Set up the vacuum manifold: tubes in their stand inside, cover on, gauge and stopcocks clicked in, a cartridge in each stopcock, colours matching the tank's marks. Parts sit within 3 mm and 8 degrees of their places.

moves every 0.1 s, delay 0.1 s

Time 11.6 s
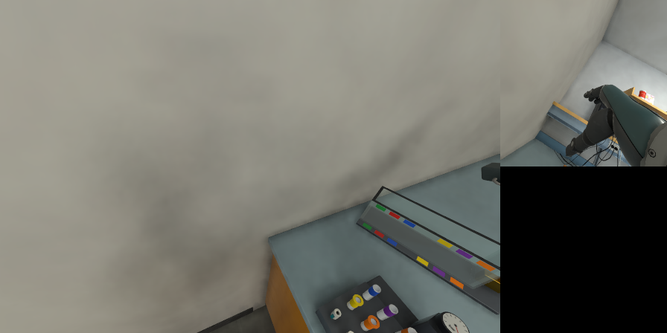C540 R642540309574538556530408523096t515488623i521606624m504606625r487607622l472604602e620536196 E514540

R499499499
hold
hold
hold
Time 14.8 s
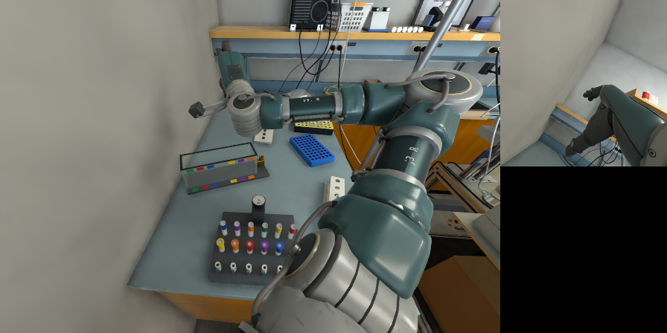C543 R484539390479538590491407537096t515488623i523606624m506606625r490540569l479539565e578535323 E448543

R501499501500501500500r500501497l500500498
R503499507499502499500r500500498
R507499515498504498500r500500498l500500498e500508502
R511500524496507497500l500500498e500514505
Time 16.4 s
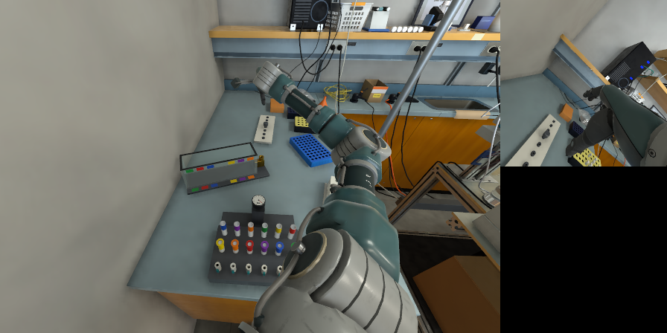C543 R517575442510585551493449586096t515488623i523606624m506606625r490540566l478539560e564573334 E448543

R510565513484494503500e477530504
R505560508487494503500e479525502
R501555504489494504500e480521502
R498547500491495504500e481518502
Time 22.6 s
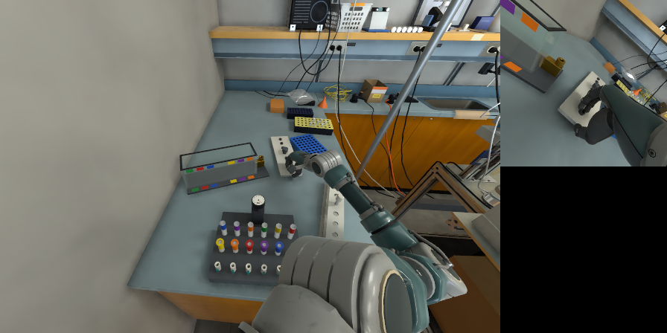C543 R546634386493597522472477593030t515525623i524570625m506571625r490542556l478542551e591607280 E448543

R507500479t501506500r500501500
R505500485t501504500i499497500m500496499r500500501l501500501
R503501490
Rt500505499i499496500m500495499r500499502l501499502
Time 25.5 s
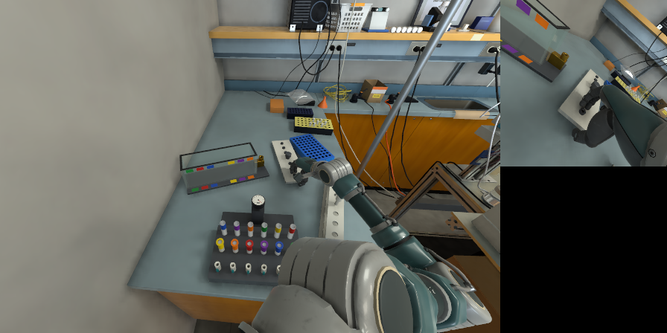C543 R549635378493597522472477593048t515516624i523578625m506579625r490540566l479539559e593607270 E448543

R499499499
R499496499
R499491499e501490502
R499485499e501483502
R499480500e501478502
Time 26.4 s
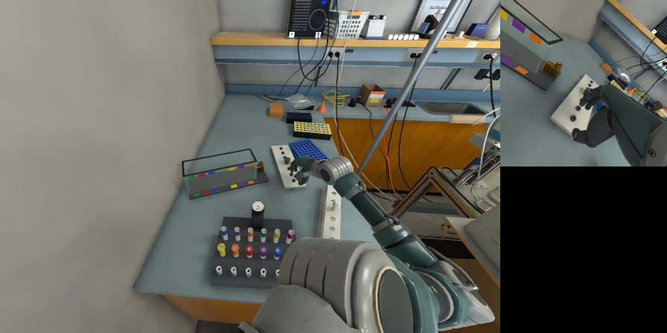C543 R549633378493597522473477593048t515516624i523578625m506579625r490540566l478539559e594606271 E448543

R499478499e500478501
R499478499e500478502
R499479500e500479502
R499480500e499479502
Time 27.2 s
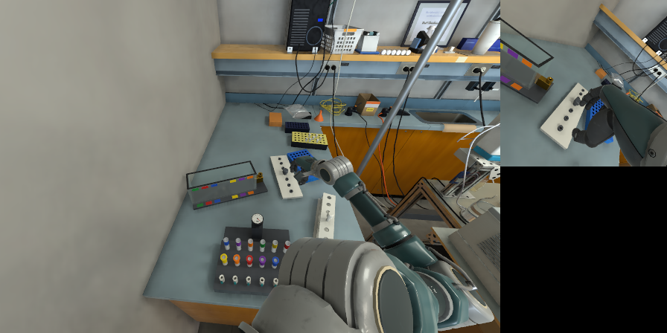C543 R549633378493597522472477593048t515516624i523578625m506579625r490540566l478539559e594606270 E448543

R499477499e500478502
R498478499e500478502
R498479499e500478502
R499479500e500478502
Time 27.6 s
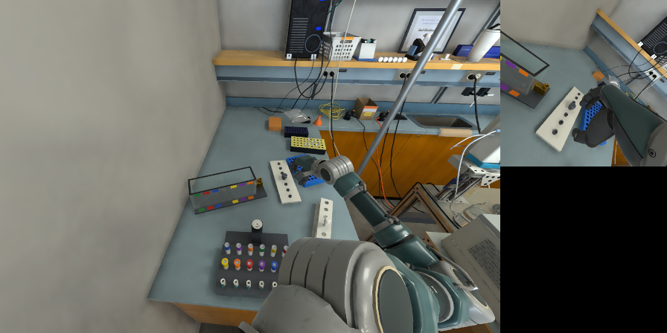C543 R549633378493597522473477593048t515516624i523578625m506579625r490540566l478539559e594606270 E448543

R499479500e500478502
R499480499e499479501
R499485499e499481500
R499491499e499487500
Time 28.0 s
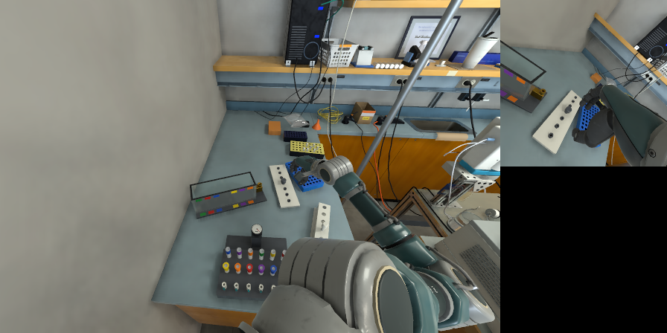C543 R549634378493597522472477593048t515516624i523578625m506579625r490540566l478539559e594606270 E448543

hold
hold
hold
hold
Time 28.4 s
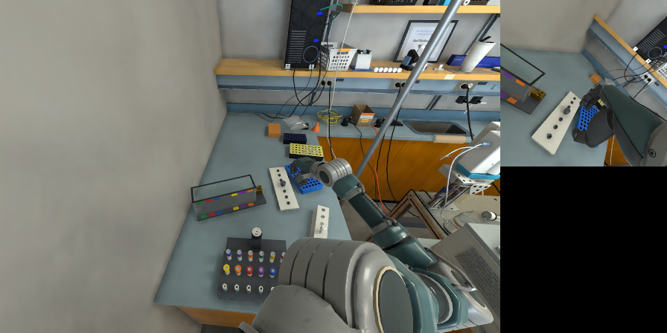C543 R549635378493597522472477593048t515516624i523578625m506579625r490540566l478539559e593606270 E448543

hold
B500503493
B499510480
B498519462
B497527447
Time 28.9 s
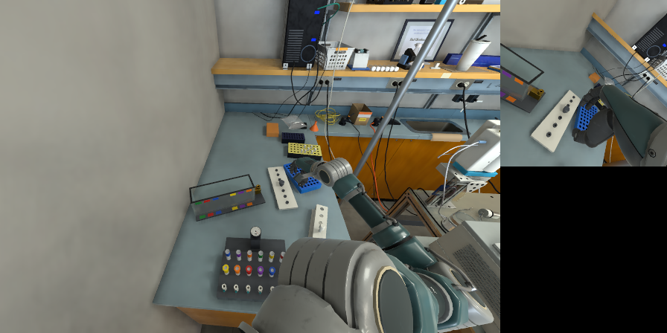C543 R549635378493597522472477593048t515516624i523578625m506579625r490540566l478539559e593606269 E448543

B496533436
B496537429
B497537427
B497536430
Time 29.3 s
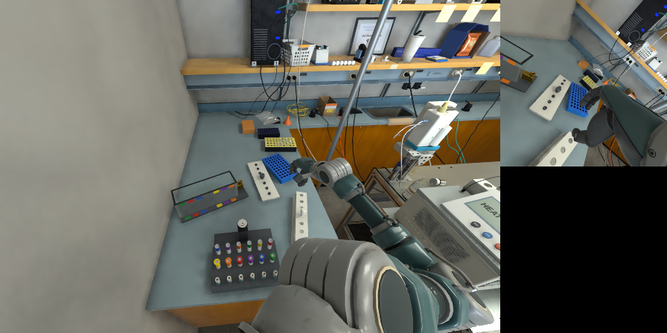C543 R549635378493597522472477593048t515516624i523578625m506579625r490540566l478539559e593606270 E448543

B497532437
B498526449
B499518463
B499509481
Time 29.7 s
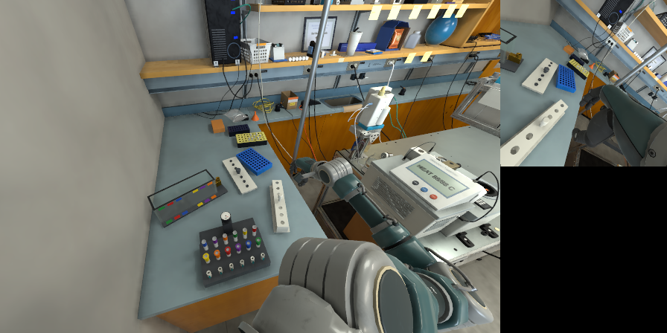C543 R549635379493597522472477593048t515516624i523578625m506579625r490540566l478539559e593606270 E448543

hold
hold
hold
hold
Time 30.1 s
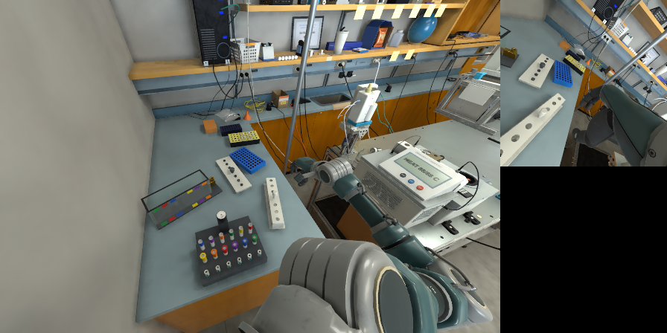C543 R549635379493597522472477593048t515516624i523578625m506579625r490540566l478539559e593606270 E448543

hold
hold
hold
hold
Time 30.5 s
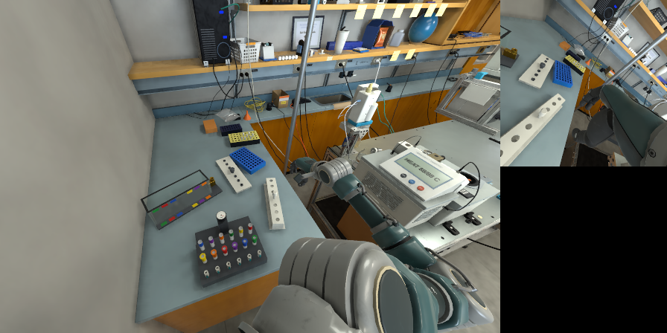C543 R549635378493597522472477593048t515516624i523578625m506579625r490540566l478539559e593606270 E448543

hold
hold
E503501
E521510
E550524
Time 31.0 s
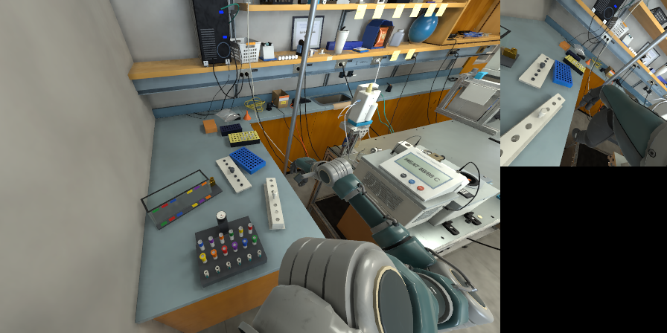C543 R549635378493597522473477593048t515516624i523578625m506579625r490540566l478539559e593606270 E448543

E578537
E588542
E574535
hold
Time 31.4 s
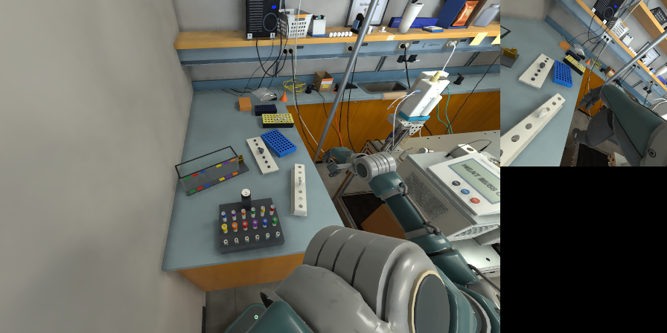C550 R585632363499597523496477597048t515516624i523578625m506579625r490540566l478539559e601604247 E462549

hold
hold
hold
hold
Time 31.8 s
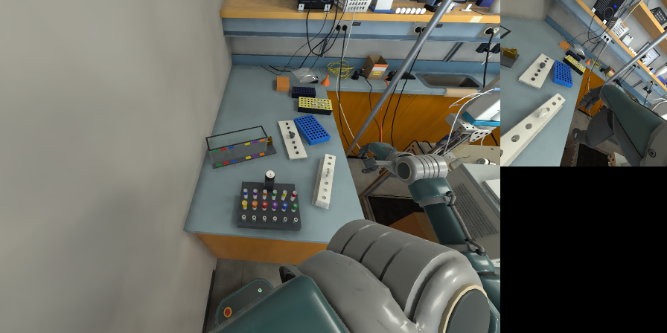C554 R605631350502597523512477597048t515516624i523578625m506579625r490540566l478539559e603602233 E471554

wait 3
R500501500499499499500e499502503
R502504501498499498500e497507507
R504508503496497497500e493513512
R505511504494495496500e490518517
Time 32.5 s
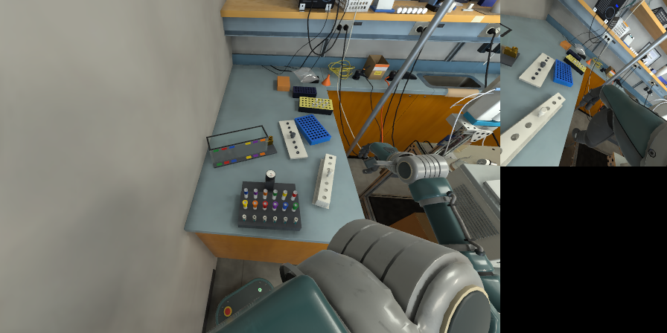C554 R606632350503598521511478597048t515516624i523578625m506579625r490540566l478539559e602604233 E471554

R504514505493493496500e486522522
R502516505492491496500e483525526
R498517506491488497500e480525531
R492517508491484498500e478524536
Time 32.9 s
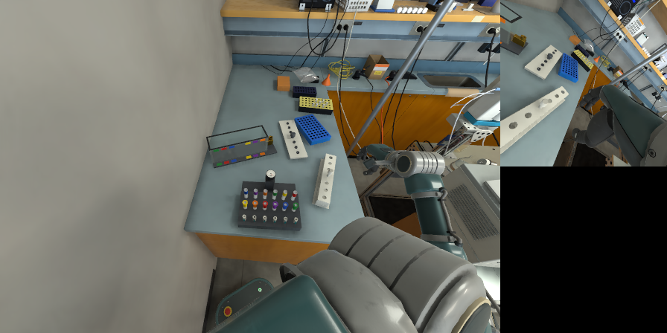C554 R608637351507599513501487599048t515516624i523578625m506579625r490540566l478539559e596612241 E471554

R486517510491481500500e476522539
R481515511493479501500e475519540
R478512511495477502500e475516540
R475508511497477503500e476512538
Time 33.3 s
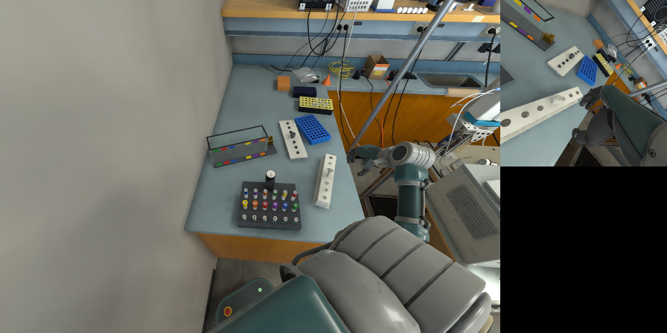C554 R603645355505600502472500596048t515516624i523578625m506579625r490540566l478539559e584623259 E471554

R475505511499478503500e478508536
R476502510500480503500e482504531
R480500508501483503500e486502525
R485498506502488503500e490500519
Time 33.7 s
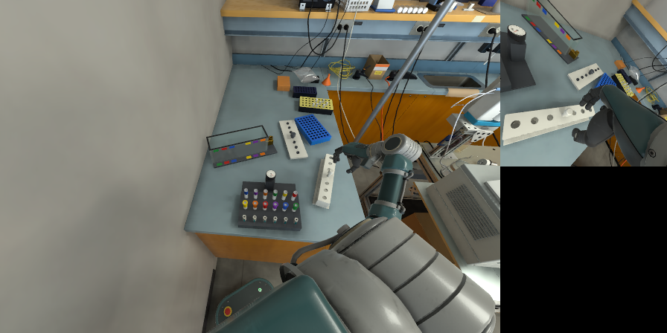C554 R594647359501600501447500585048t515516624i523578625m506579625r490540566l478539559e577626269 E471554

R491499503501493502500e494500512
R496499500
hold
hold
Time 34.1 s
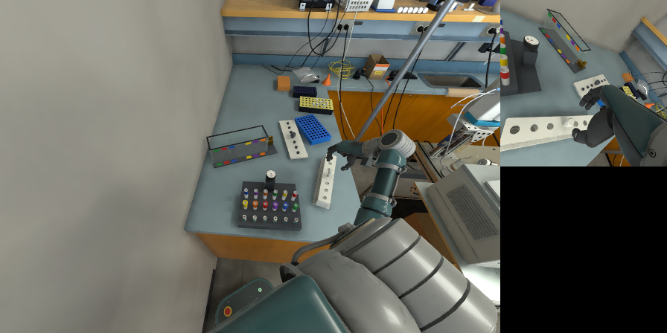C554 R590647361498600502437497577048t515516624i523578625m506579625r490540566l478539559e574626274 E471554

hold
hold
R500499498
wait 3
R499509498t500505500i500495500m500495500
R499518498t500509500i500490500m500490500
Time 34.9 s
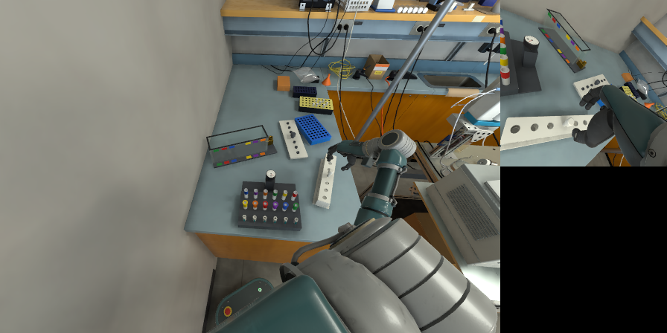C554 R590646360498600502437497578048t515516624i523578625m506579625r490540566l478539559e574626274 E471554

R499519498500499500500t501510499i500496499m500496499r500500499
R499512498t500499500i500499500m501500500r500500499
R499506498t500501501i500497501m500497501r500501500
Ri500497501m500497501r500500501
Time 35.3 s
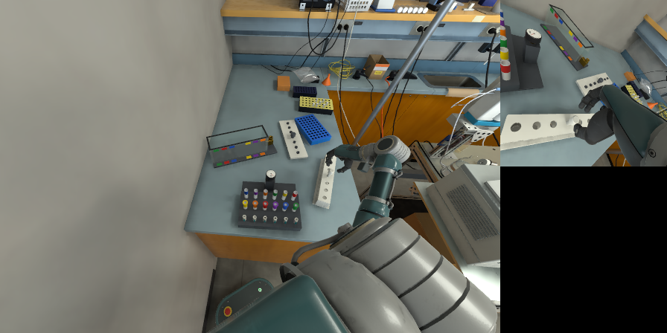C554 R590653360498600502436497577035t515523624i524572625m506573625r490540566l478539559e573627272 E471554

R500500499i500497500m500496500
Rt501513497i499493498m500494498r500500499l500500499
Rt500501500i500499500m500499500r500500499l501500500
hold
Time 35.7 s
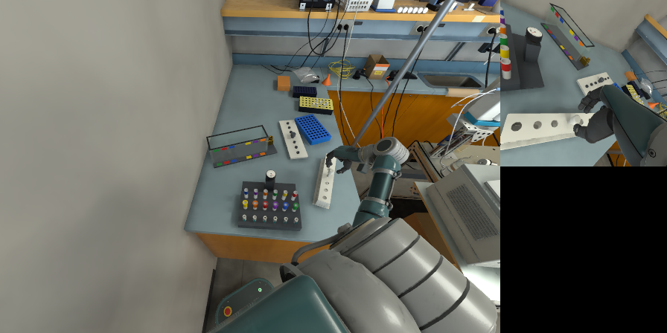C554 R590654360498600502436497577021t516530623i523566625m506567624r490540566l478539559e573627272 E471554

R499500499r500500501l500500501
R500509500501500500500
R500518502
R500519501
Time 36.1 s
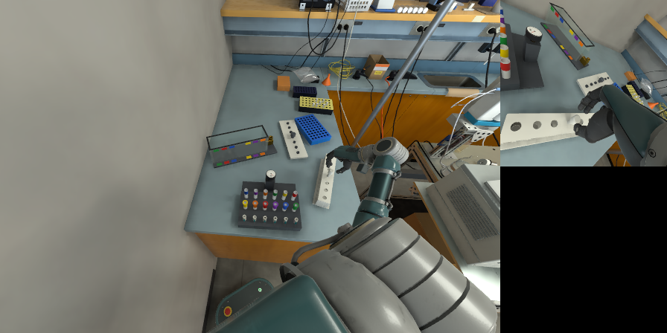C554 R591656361498600503436496577028t515525625i523568626m506568625r490540566l478539560e572627272 E471554

R500513501
R499506499500499500500
hold
hold
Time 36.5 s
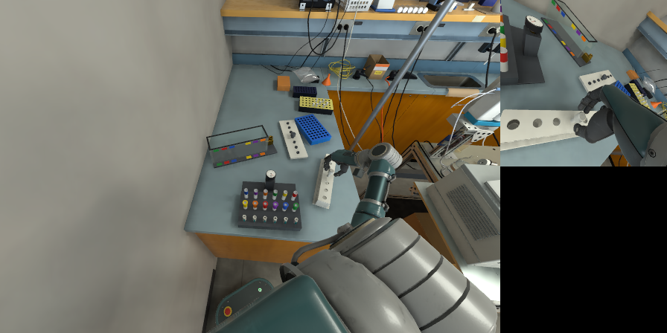C554 R591661361497600503436496577028t515525625i523568626m506568625r490540566l478539560e572628272 E471554

hold
Rt500509500i498496500m498496501
Rt501511500i498491498m498491497
Rt501512499
Rt502514497i499491497m500491496
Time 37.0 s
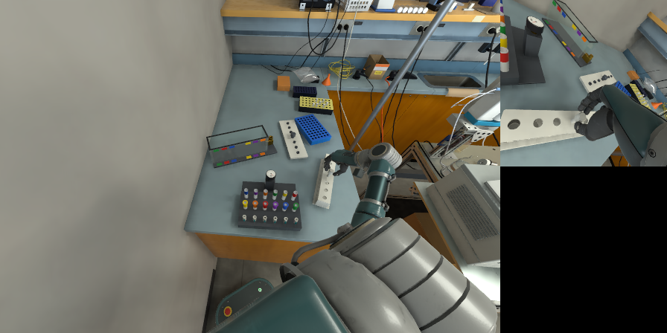C554 R591661361498600503436496577015t515532625i522562625m504562624r490540566l478539560e572628272 E471554

Rt502517496i500491497m500492496
Rt501517495m500492496
Rt500517495
Rt499518494
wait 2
R500490499501501500500
R499480500
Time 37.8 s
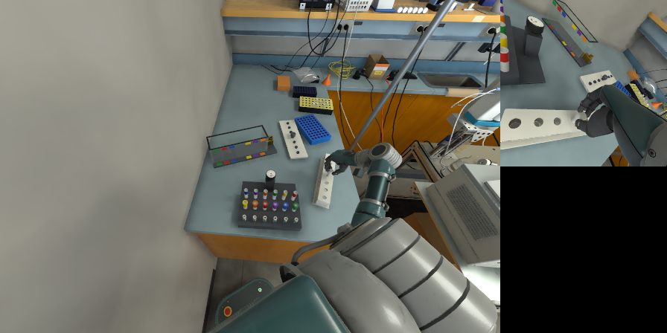C554 R590661361498600503436496577011t515535625i523561624m503560623r490540566l478539560e572628272 E471554

R495468501500503500500
R489460503500505500500e498498509
R478455508500508500500
R467456513500510501500
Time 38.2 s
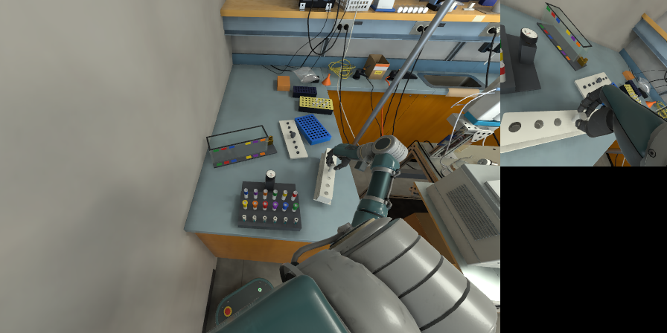C554 R588648363498600503440496580011t515535625i523561624m503560623r490540566l478539560e571627274 E471554

R458462517500512501500
R454468519500513500500
R451474520501514500500
R449478521501514500500e470502520
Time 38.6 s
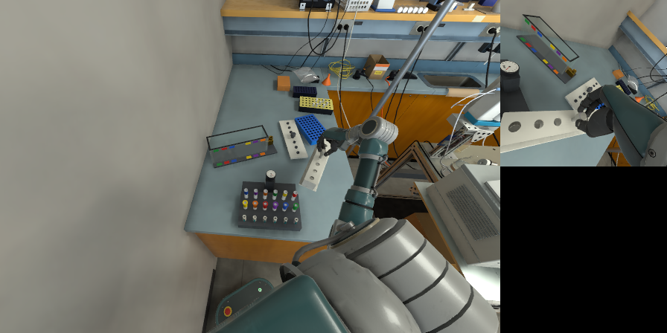C554 R574635369498600503453496588011t514535625i523561624m503560623r490540566l478539560e566628279 E471554

R447482521500515501500
R446485521500515500500
R446488521501516500500
R446490522501516500500
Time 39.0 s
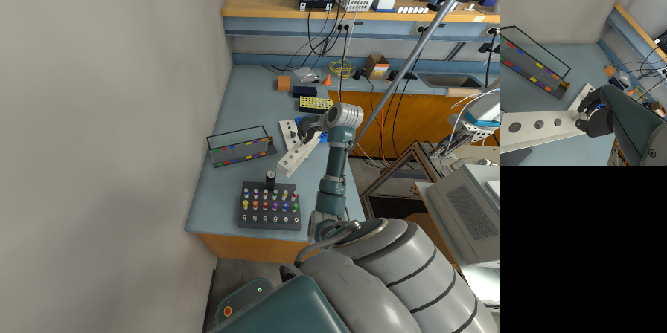C554 R550628379499600503475496597011t514535625i523561624m503560623r490540566l478539560e549628289 E471554

R445492522501516500500
R445494522500515500500
R445496522500514500500e471489519
R445497522501514500500e476487519
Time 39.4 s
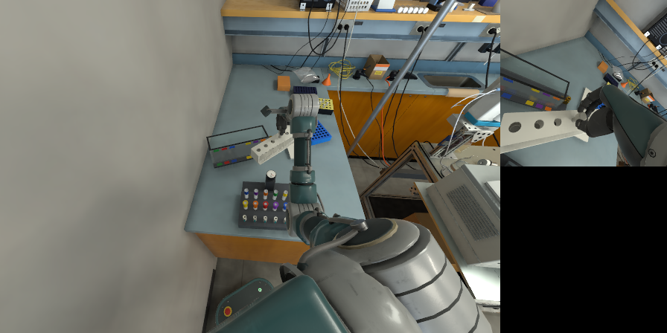C554 R531626387500600504495496600011t514535625i523561624m503560623r490540566l478539560e538626294 E471554

R446499521501513500500e482485520
R446500521501511501500e483482523
R448502521501510501500e485480524
R450503520501508501500e485478524
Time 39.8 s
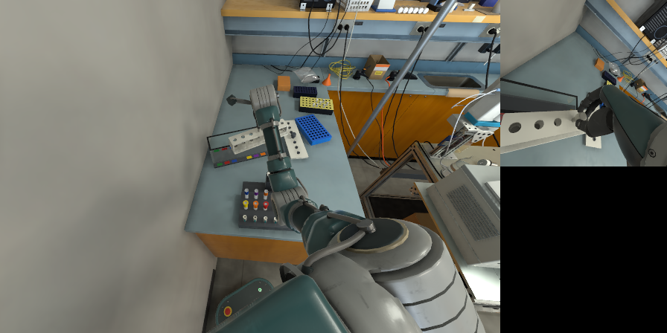C554 R506626398501600504516496599011t514535625i523561624m503560623r490540566l478539560e528618305 E471554

R458504516500505500500e488479521
R467504512500503500500e492481518
R477503507e494486512
R485501504
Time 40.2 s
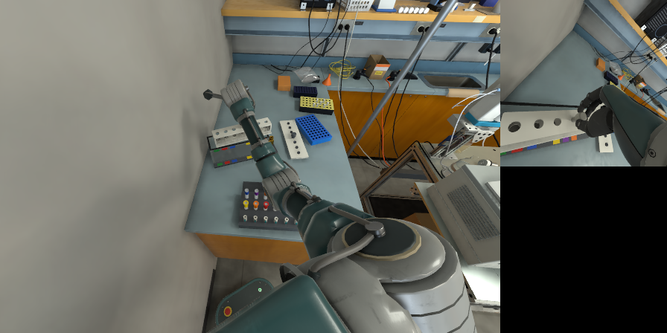C554 R492628405501600504523496597011t514535625i523561624m503560623r490540566l478539560e525612311 E471554

R490500502
R492500501
R495500500
hold
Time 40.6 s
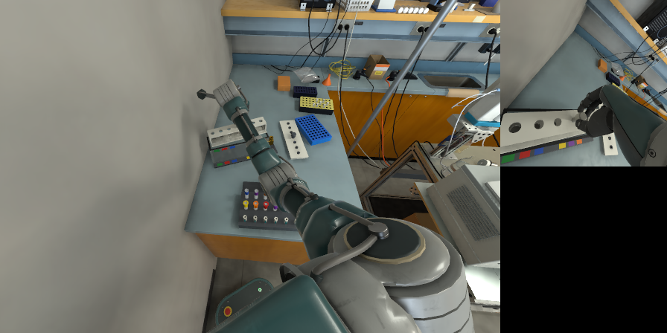C554 R487630407501600504523496597011t514535625i523561624m503560623r490540566l478539560e522610312 E471554

hold
hold
hold
R499498499
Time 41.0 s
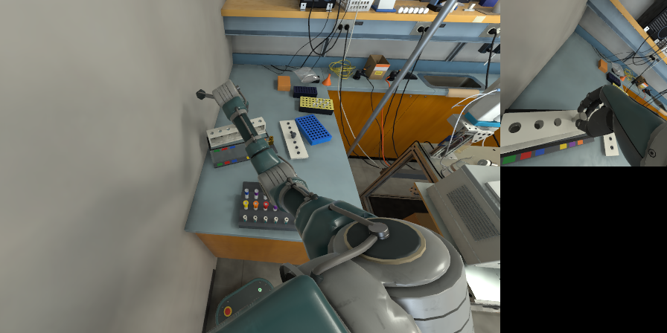C554 R487630407501600504523496597011t514535625i523561624m503560623r490540566l478539560e522610312 E471554

hold
hold
hold
hold
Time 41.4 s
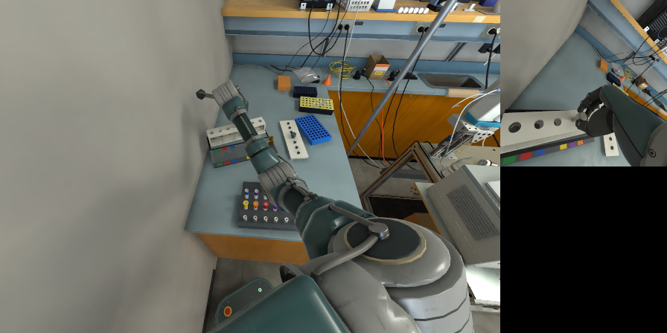C554 R487630407501600504523496597011t514535625i523561624m503560623r490540566l478539560e522610313 E471554

R501503498500503501500
R502507498500505501500e504499502
R502509498500504501500e507499503
R501507499e507498503
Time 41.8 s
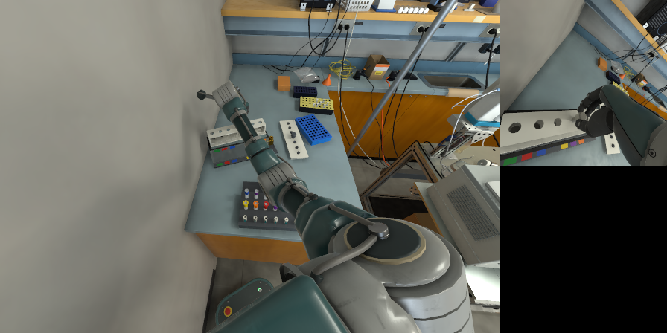C554 R487631407500600504526496596011t514535625i523561624m503560623r490540566l478539560e522610312 E471554

R500506498
R499506498
R500505498
R500505498
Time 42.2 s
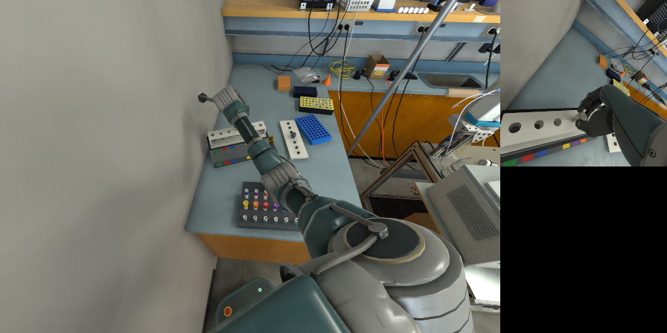C554 R487635407500600504528496596011t514535625i523561624m503560623r490540566l478539560e524610312 E471554

hold
hold
hold
R499498498
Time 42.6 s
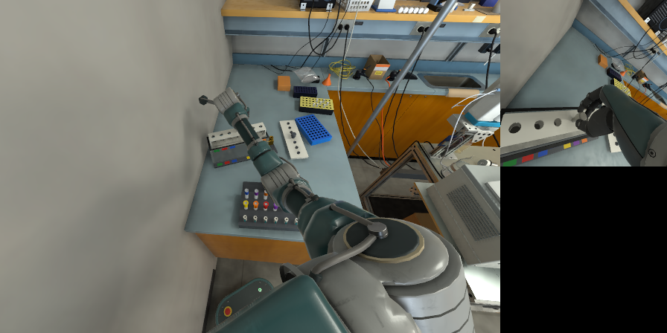C554 R487637407500600504528496596011t514535625i523561624m503560623r490540566l478539560e524611312 E471554

hold
R499498498
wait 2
R499508498
R499519498
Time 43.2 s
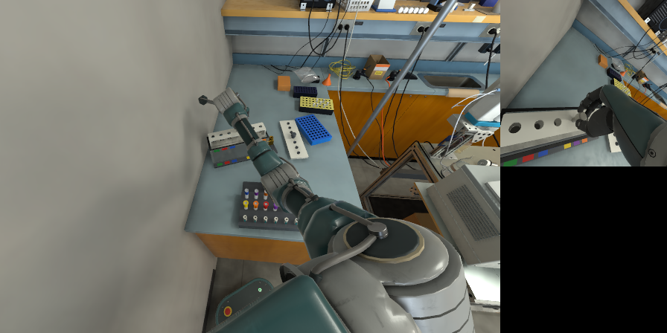C554 R487637407500600504528496596011t514535625i523561624m503560623r490540566l478539560e524611312 E471554

R500532497
R500536498
R500536498
R499527498
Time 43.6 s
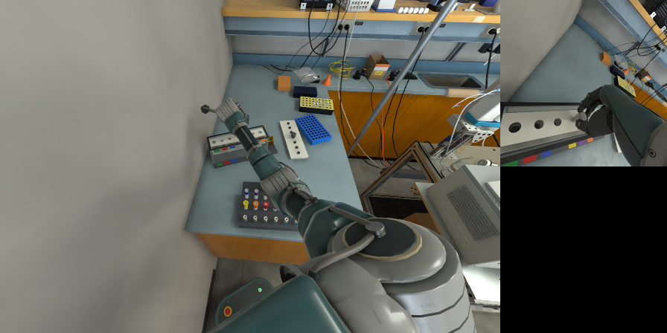C554 R487648407500600504528497596011t514535625i523561624m503560623r490540566l478539560e524613310 E471554

R499516498
R500508498
R500502498
hold
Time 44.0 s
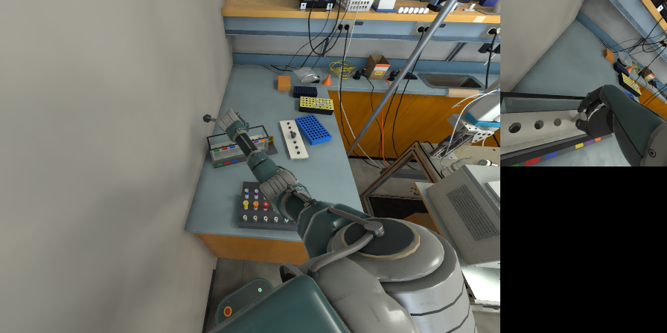C554 R487657407500600504528496596011t514535625i523561624m503560623r490540566l478539560e524614309 E471554

hold
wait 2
R500498499
hold
hold
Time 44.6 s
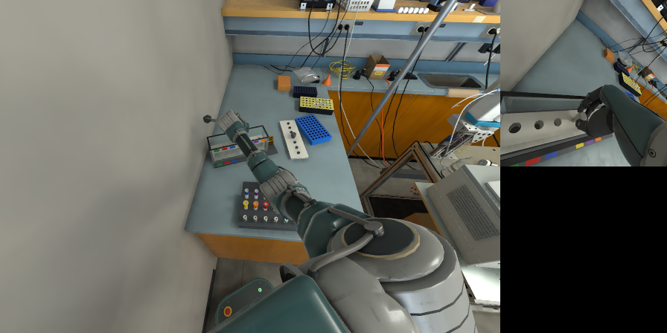C554 R487657407500600504528496596011t514535625i523561624m503560623r490540566l478539560e524614309 E471554

hold
R502500499
R503502499
R502503499
R500502499
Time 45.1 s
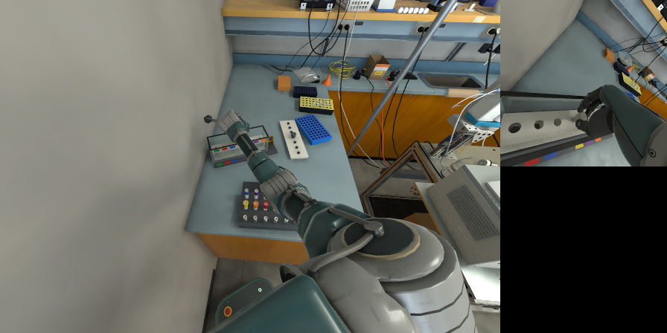C554 R488658407500600504528496596011t514535625i523561624m503560623r490540566l478539560e524614309 E471554

R499501498500500500500
R499501498
hold
hold
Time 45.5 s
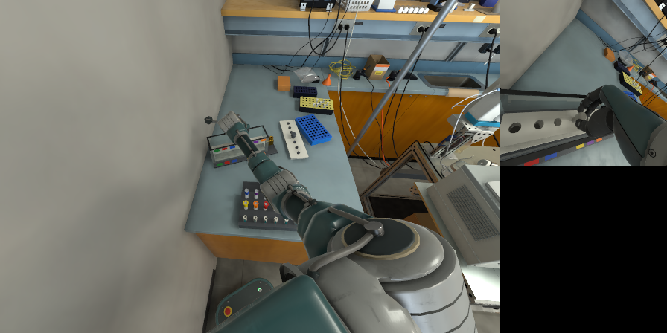C554 R488659407500600504528497596011t514535625i523561624m503560623r490540566l478539560e524614309 E471554

hold
R500498498
R501496498
R500496498
hold
R499499497
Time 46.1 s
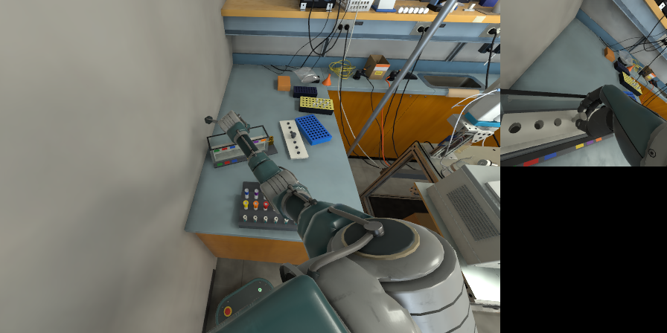C554 R488659407500600503528497596011t514535625i523561624m503560623r490540566l478539560e524614309 E471554

R499500498
hold
hold
hold
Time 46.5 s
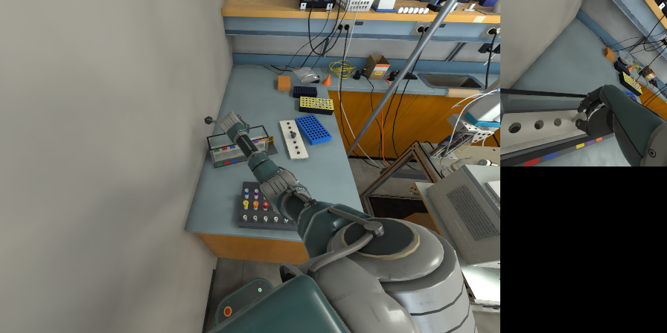C554 R488659407500600504528497596011t514535625i523561624m503560623r490540566l478539560e524614308 E471554

R500499498t500509498i499496499m500496499
Rt500499500i500499500m500499500
Ri500501500m500501500
Rt500498500i500502500m500502500
Rt500498500i500502500m500502500
Ri500502500m500502500
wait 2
